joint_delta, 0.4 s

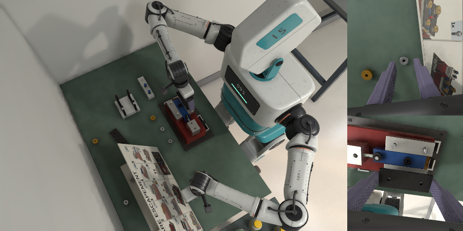R joints 105 49 -92 130 112 -92 82, 288 -166 971, -15 0 -99, -2 -100 0, 104. L joints 95 46 -103 103 -89 80 -35, 460 216 867, 0 0 -100, 100 -3 0, 36. Torso joints 339. Base. Camera 633 356 2118, -20 -37 -91, -87 50 -1

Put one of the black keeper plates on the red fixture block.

R496502498502495503498490 L498501499500497497499500 B500500500
